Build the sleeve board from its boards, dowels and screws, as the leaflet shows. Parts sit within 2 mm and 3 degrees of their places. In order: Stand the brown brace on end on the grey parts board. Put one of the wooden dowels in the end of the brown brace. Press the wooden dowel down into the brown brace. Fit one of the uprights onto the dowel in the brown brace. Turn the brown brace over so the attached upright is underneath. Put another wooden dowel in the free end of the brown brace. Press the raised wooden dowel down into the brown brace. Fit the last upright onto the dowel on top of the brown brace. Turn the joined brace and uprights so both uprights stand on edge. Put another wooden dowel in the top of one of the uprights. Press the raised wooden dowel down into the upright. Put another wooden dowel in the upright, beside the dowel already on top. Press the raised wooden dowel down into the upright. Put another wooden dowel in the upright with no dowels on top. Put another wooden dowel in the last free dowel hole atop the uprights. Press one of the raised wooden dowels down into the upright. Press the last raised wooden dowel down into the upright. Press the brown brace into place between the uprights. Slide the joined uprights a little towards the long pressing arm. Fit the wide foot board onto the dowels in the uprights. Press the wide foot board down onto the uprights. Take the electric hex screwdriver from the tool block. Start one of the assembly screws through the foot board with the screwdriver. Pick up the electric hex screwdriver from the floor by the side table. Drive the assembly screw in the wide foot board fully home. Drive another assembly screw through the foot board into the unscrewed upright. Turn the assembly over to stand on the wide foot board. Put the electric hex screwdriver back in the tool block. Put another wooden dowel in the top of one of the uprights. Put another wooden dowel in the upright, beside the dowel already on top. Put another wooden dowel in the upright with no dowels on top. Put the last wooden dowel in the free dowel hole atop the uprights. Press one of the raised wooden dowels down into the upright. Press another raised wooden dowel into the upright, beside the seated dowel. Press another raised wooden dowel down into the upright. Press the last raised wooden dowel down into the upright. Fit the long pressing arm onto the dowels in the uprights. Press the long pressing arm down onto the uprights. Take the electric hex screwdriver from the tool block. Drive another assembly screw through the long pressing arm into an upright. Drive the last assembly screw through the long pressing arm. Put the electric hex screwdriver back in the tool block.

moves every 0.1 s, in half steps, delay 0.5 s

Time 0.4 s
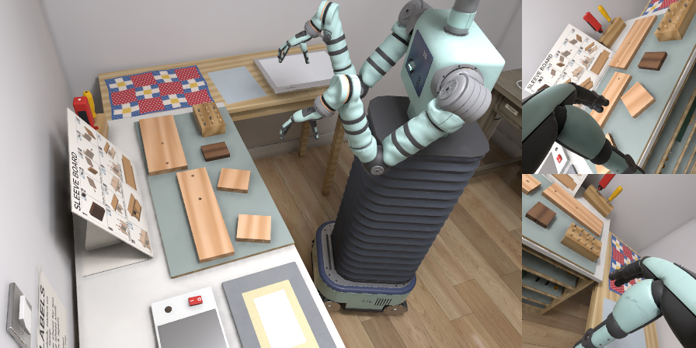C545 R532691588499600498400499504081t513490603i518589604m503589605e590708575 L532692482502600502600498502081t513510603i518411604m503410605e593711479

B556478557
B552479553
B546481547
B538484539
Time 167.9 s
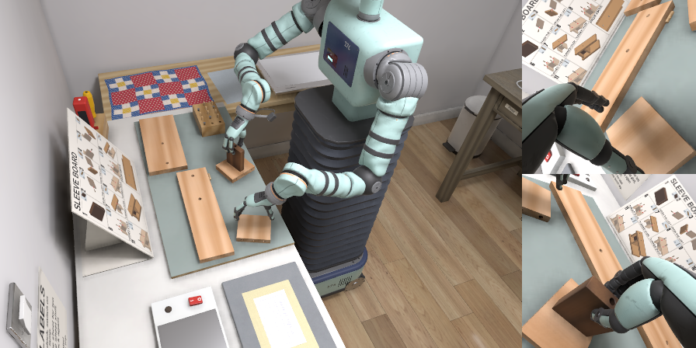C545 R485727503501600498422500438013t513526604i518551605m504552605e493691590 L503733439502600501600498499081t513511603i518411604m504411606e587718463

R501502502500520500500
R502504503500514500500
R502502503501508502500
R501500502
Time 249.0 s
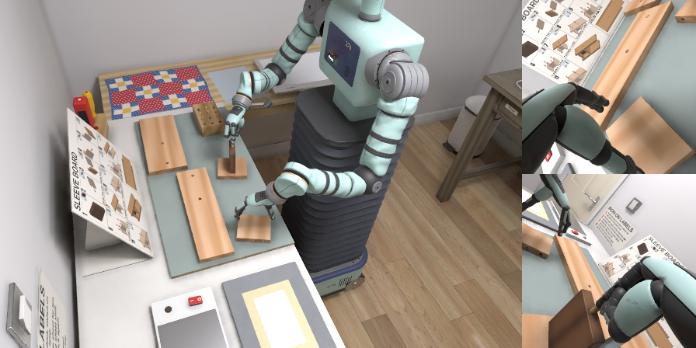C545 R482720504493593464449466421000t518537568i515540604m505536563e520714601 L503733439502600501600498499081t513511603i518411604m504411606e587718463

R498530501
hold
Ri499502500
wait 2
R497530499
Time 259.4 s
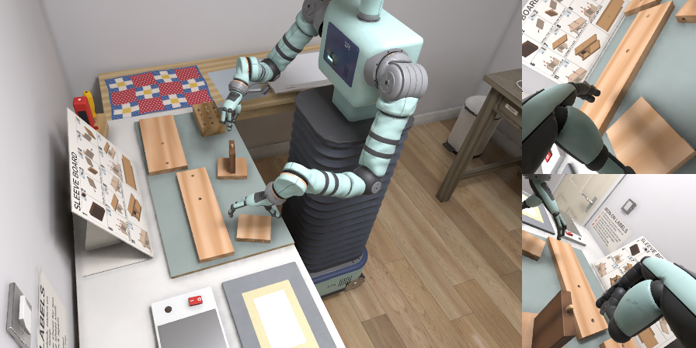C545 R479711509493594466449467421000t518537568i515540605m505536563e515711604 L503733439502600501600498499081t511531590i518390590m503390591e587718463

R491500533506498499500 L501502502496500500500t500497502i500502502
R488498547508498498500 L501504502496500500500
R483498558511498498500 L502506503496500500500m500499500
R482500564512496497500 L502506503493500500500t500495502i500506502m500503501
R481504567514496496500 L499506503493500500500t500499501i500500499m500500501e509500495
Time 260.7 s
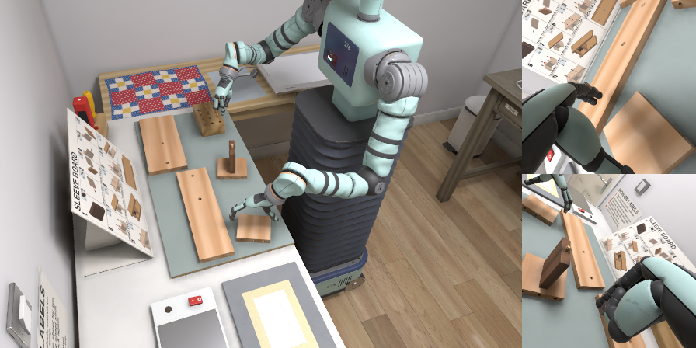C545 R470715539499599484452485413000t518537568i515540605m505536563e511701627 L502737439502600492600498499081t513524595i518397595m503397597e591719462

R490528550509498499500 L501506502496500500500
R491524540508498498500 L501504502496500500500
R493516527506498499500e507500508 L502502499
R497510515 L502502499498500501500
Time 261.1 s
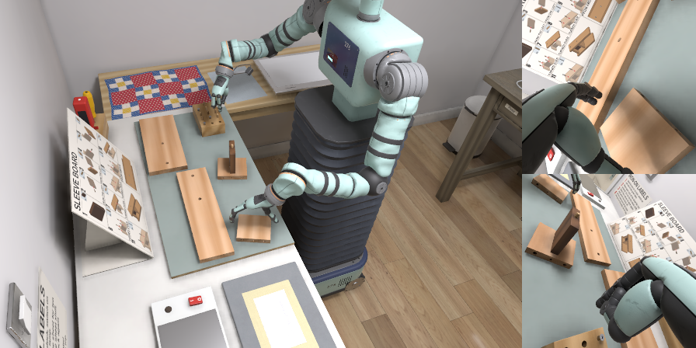C545 R467722551500600491454492412000t518537568i515540605m505536563e515700635 L502739439502599488600498499081t513524595i518397595m503397597e592719463

R501504506503500501500
hold
hold
hold
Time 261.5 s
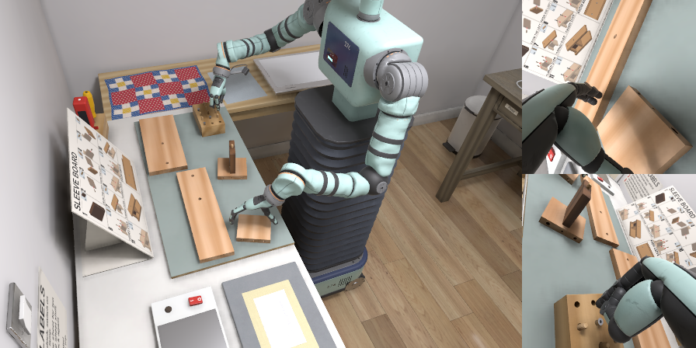C545 R465729561501600497455498411000t518537568i515540605m505536563e518698640 L502742440502599484600498499081t513524595i518397595m503397597e592720464

hold
R502498499
hold
hold
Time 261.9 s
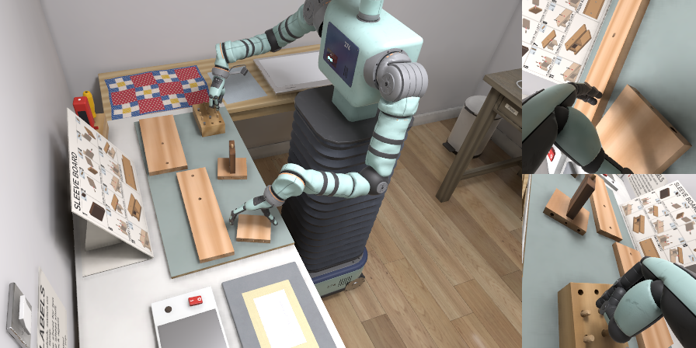C545 R464730563501600499455499411000t518537568i515540605m505536563e518698640 L502742440502599484600498499081t513524595i518397595m503397597e593720464

R502496499
L502498499
L502502499
L504504500
L504506500
L504508500
L504508500
L502508499
L502510499
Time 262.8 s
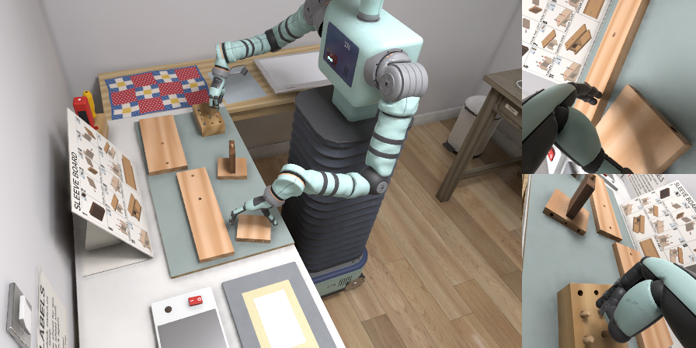C545 R464730562501600499455499411000t518537568i515540605m505536563e518698640 L502743439502599484600498500081t513524595i518397595m503397597e593720464

L501508502
L501506502
L503504501
hold
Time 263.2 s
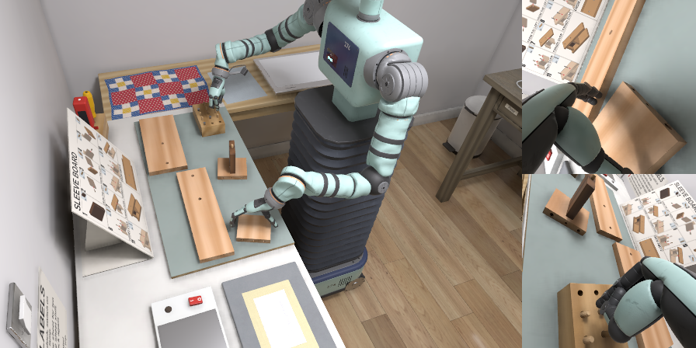C545 R464730562501600499455499411000t518537568i515540605m505536563e518698640 L502745439502599484600498499081t513524595i518397595m503397597e594720464

hold
Lt500498501i500501501m500502501
Lt500495503i500504503m500505503
hold
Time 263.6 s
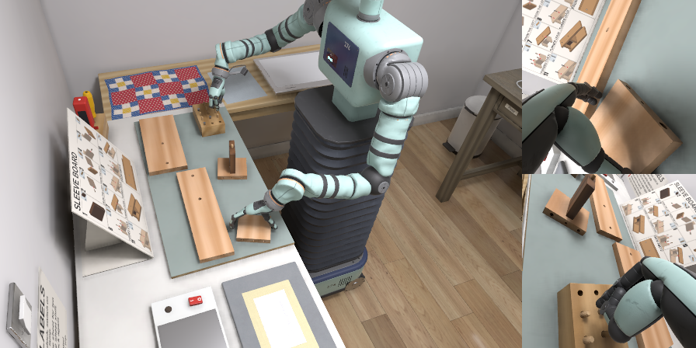C545 R464730562501600499455499411000t518537568i515540605m505536563e518698640 L502747439502599484600498499081t513524595i518397595m503397597e594720465

Li500505503m500505503
Li500505503m500504503
Lt500499501i500504503m500504503
Lt500498501i500504503m500504503
Lt500497502i500504503m500505503
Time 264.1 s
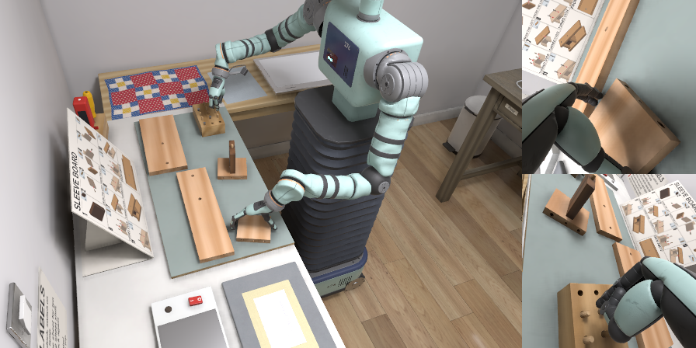C545 R464730562501600499455499411000t518537568i515540605m505536563e518698640 L502747439502599484600498499081t513520598i518400598m503401600e594720465

Lt500497502i500505503m500505503
Lt500499500i500504501m500501500
Lt500497501i500507503m500502500
Lt500492503i500509503m500503500
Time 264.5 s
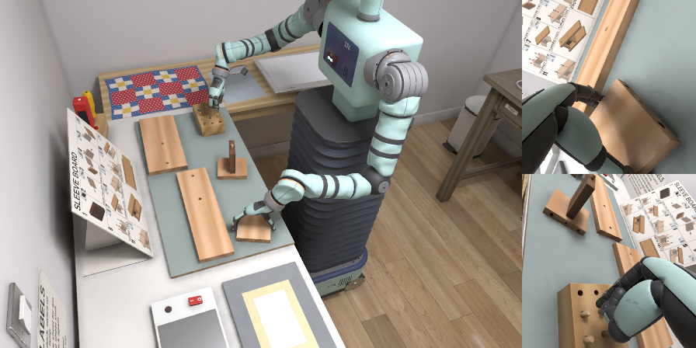C545 R464730562501600499455499411000t518537568i515540605m505536563e518698640 L502747439502599484600498499081t513519599i517404601m503405603e594720465

Lt500489504i500510503m500504501
hold
Lt500487504i500510504m500507502
hold
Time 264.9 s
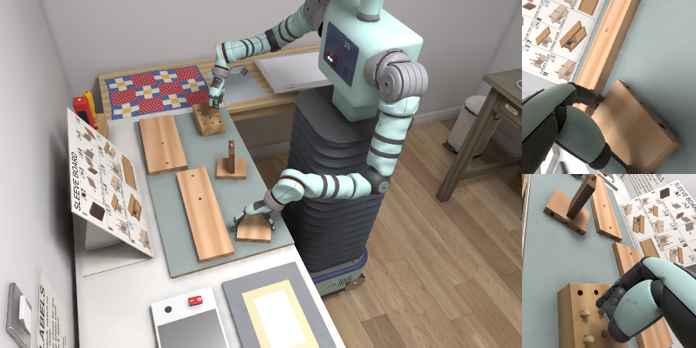C545 R464730562501600499455499411000t518537568i515540605m505536563e518698640 L502747440501599484600499499081t513518599i517406602m503408604e594720465

Li500511504
hold
Lt500482504i500516505m500509501
Lt501472505i500522506m500513502
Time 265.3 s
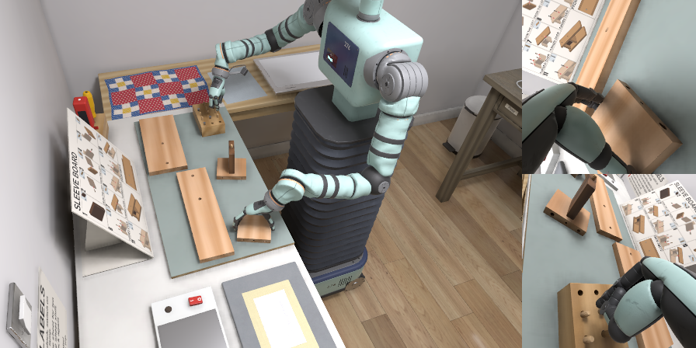C545 R464730562501600499455499411000t518537568i515540605m505536563e518698640 L502747440502599484600498500081t513517600i517407602m503408604e594720465

Lt501470505i500524506
Lt501470504m500514501
hold
hold
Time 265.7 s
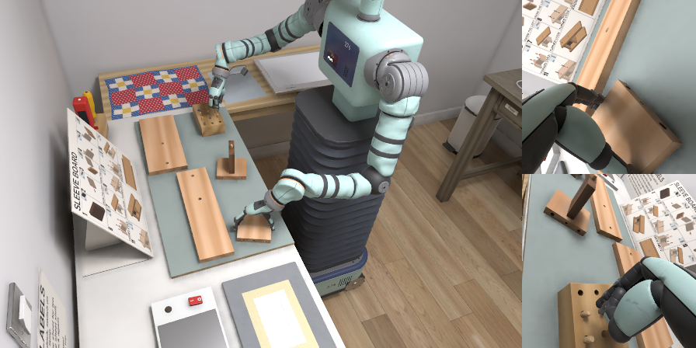C545 R464730562501600499455499411000t518537568i515540605m505536563e518698639 L502747440501599484600498499081t513516600i517406602m503408605e594720465

Lt500474504i500521505m500512501
L502504499t500481504i500517505m500510501
L500506500t500485503i500514504m500508501
Lt500489502i500512504m500508501
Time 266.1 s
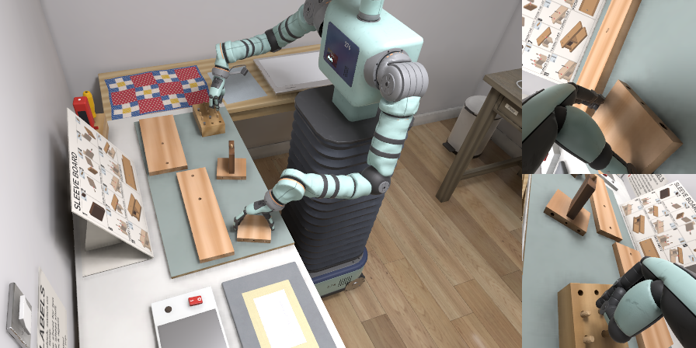C545 R464730562501600499455499411000t518537568i515540605m505536563e518698639 L502747440501599484600499499081t513516601i517407603m503409605e594720465

Lt500491502i500511504m500507501
Lt500493501i500510504m500506501
Lt500494501i500510504
Lt500495501
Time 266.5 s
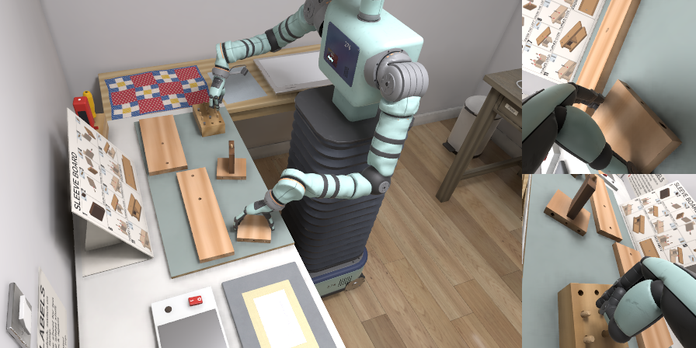C545 R465730562501600499455499411000t518537568i515540605m505536563e518698639 L503747440502599484600498499081t513516601i517406602m503408605e594720465

Li500509503
Lt500495501
Li501508503m500505501
Lt500494502
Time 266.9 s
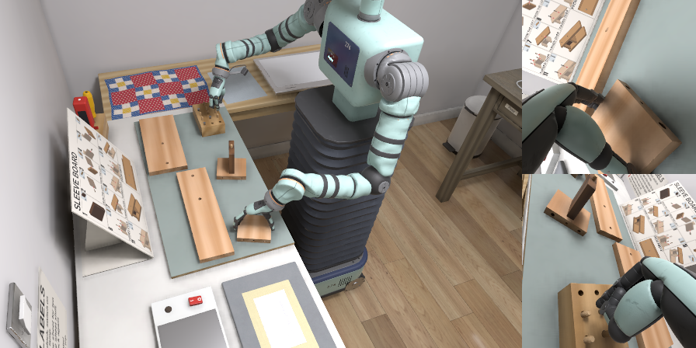C545 R465730562501600499455499411000t518537568i515540605m505536563e518698639 L502747440502599484600498499081t513516600i517406602m503408604e594720465

Lt500486504i501512504m500507501
Lt500476505i500519505m500511501
Lt501472505i500521505m500512501
hold
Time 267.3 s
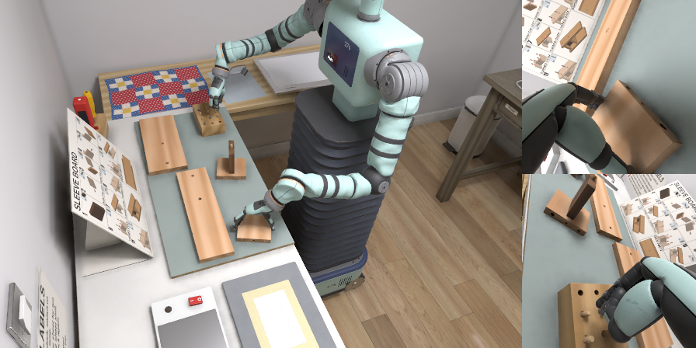C545 R464730562501600499455499411000t518537568i515540605m505536563e518698640 L502747440501599484600499499081t513517600i517406602m503409605e594720465

hold
L503502498
L502496499
L502490499
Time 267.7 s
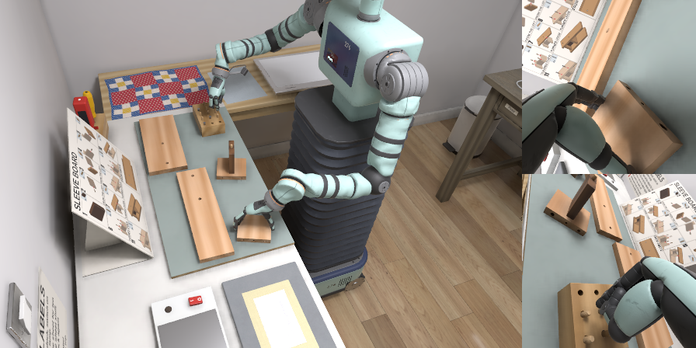C545 R464730562501600499455499411000t518537568i515540605m505536563e518698640 L502747440501599484600499499081t513516600i517407603m503409605e594720465

L502486499
L503484498t499474504m500514502
L502488499t499475503i500516503m500510501
L500490500t500470503i501520499m500513499
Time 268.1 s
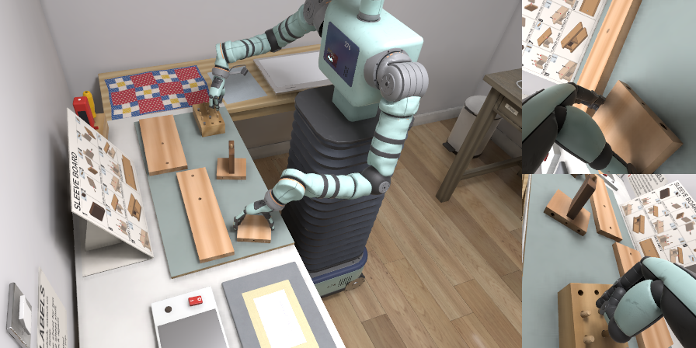C545 R464730562501600499455499411000t518537568i515540605m505536563e518698640 L502746440501599484600499499081t514516601i517407603m503409605e594720465

L500492500t501473501i501518497m500511498
L500494500t501477500
Lt501479498i500513497m500505499
Lt501483494i500511497m500509499
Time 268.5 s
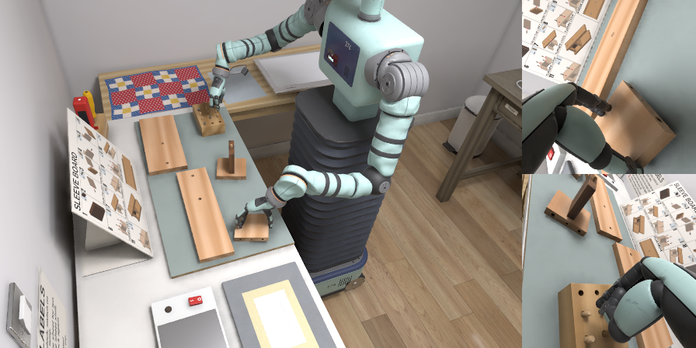C545 R465730562501600499455499411000t518537568i515540605m505536563e518698640 L503742440500599484600499499067t513502604i517424608m503421606e594720464

Lt502479490i500520494m500521497
Lt499500500i501500501m500501501
Lt499507503i500498503m500500502
Lt498509504i500496503m500501502
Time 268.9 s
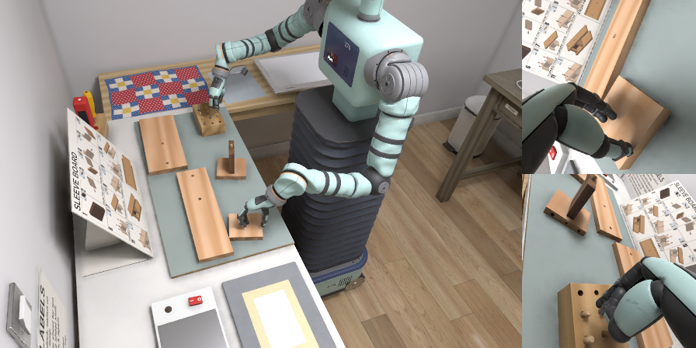C545 R464730562501600499455499411000t518537568i515540605m505536563e518698640 L503742440501599484600498499026t513475605i517442605m503432604e593720464

Lt499502502i500502501m500504501
Lt500498501i500505500m500505500
Lt500496501i500505500m500505500
Lt500495500i500506500m500506500
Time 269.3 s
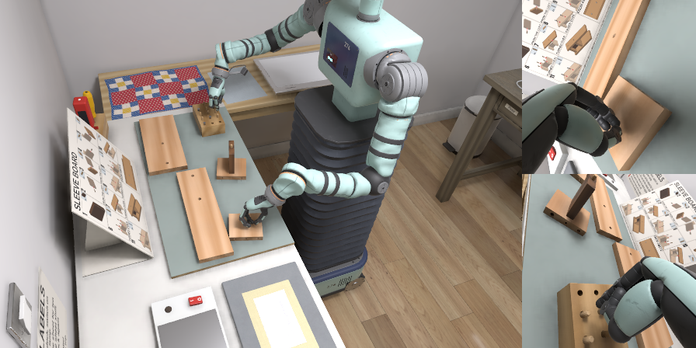C545 R464730562501600499455499411000t518537568i515540605m505536563e518698640 L503741440502599484600498499015t513471603i518447605m503439605e593720464

Lt500495500i500506500m500506500
Lt500494500i500506500m500506500
L502496499500502500500t500507500i500492500m500497500
L502494499500504500500t500514500i500485500m500490500
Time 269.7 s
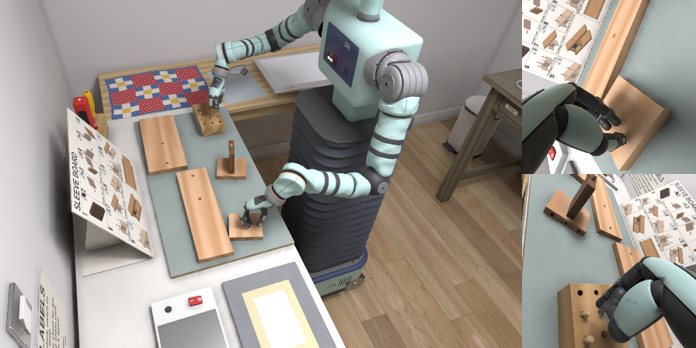C545 R464730562501600499455499411000t518537568i515540605m505536563e518698640 L503741440502599484600498499010t513470605i518451606m503445605e593720464

L500492500500508500500t500520499i500480499m500484499
L499488498502516499500t500520499i500479499m500482499
L499484498503522498500t500520500i500480500m500482500
L498482497503526498500t500520500i500481500m500482500
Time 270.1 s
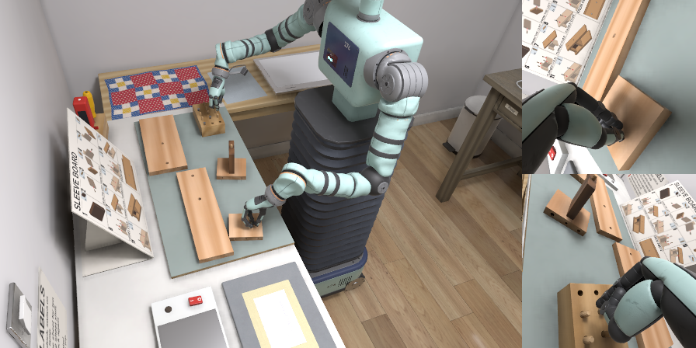C545 R464730562501600499455499411000t518537568i515540605m505536563e518698640 L503741440502599484600498499000t513466605i518456606m503451606e593720464

L496484498503530498500t500519499i500482499m500482500
L496490500503532498500t500519497i500483497m500481499
L498496501502532496500t500518494i500483494m500481495
L497496499502532496500t499515493i500486493m500485494
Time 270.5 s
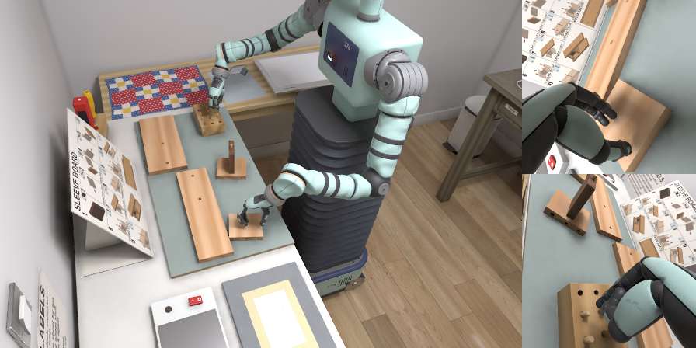C545 R464730562501600499455499411000t518537568i515540605m505536563e518698640 L502739439501599485599497485051t513492605i518428606m503429605e592718460

L498498501503534498500
L497498502503532498500t500505497e480486482
L497498502502532496500
L497496502505532497500
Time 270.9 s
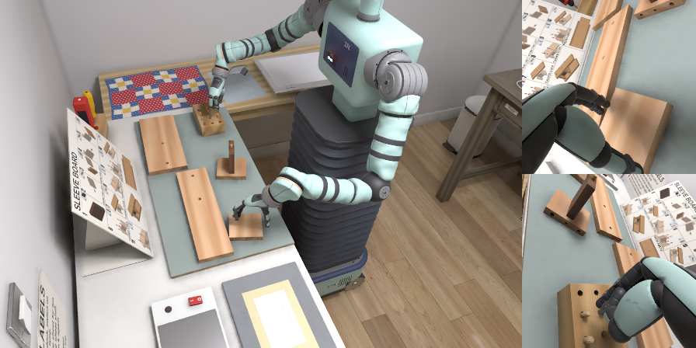C545 R464730562501600499455499411000t518537568i515540605m505536563e518698640 L502737439500599487593496464081t513512603i518409603m503409604e590715452

L497496502505532497500
L498496501502532496500
L498498501502532496500
L497498502503532498500
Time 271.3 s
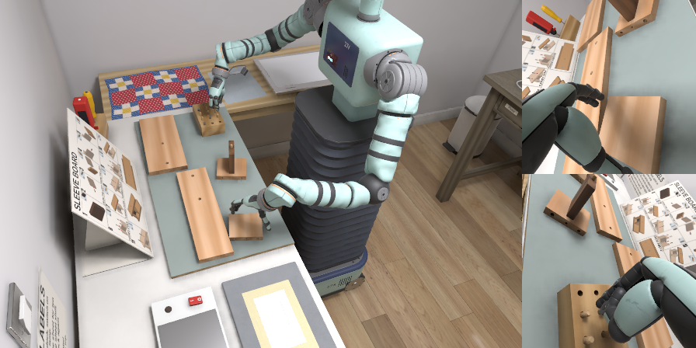C545 R464730562501600499455499411000t518537568i515540605m505536563e518698640 L501737440499599489579495439081t512521598i518400598m503400599e586711447

L497496502503532498500
L497496502502532496500e465484492
L497496502502532496500
L496498505502532496500
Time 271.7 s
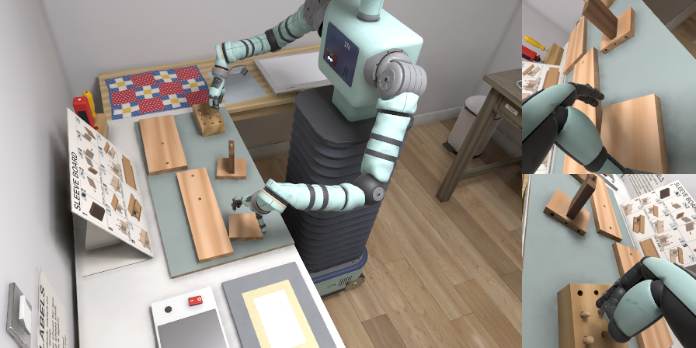C545 R464730562501600499455499411000t518537568i515540605m505536563e518698640 L500738440499600492561495421081t512521598i518400598m503400599e581707442

L498500504502532496500
L498506501503532498500
L500510500503528498500
L501514502501522497500
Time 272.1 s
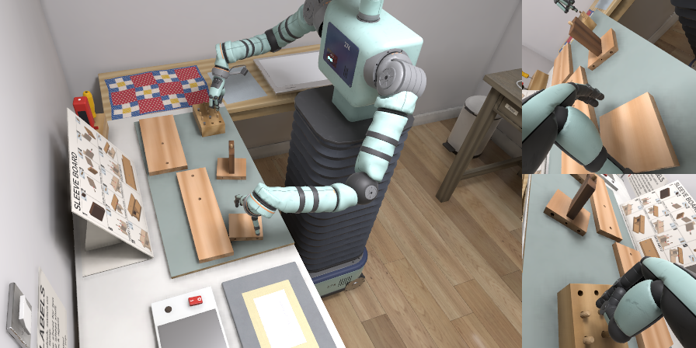C545 R464730562501600499455499411000t518537568i515540605m505536563e518698640 L500737440500600495539495408081t512521598i518400598m503400599e574703440

L504514502501516497500
L504508502500510500500
L503504501500504500500
hold
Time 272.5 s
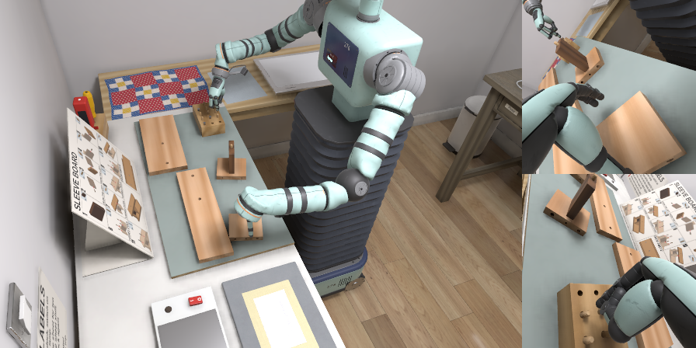C545 R464730562501600499455499411000t518537568i515540605m505536563e518698640 L499740440501600497517497402081t512521598i518400598m503400599e567699439

hold
hold
hold
L501500502
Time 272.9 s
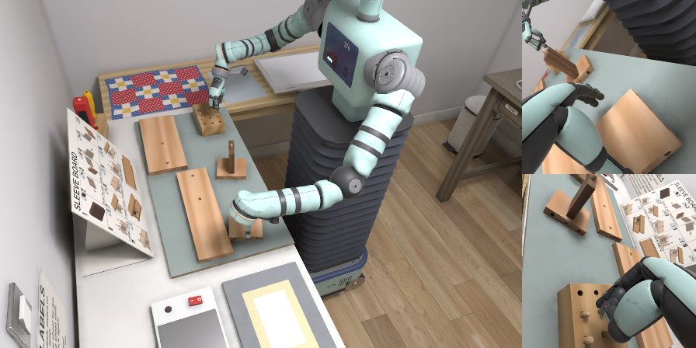C545 R464730562501600499455499411000t518537568i515540605m505536563e518698640 L499742440502600498510498401081t512521598i518400598m503400599e564698440

L501504502
L500506500
L500506500
L502506499
L502508499
L503508501
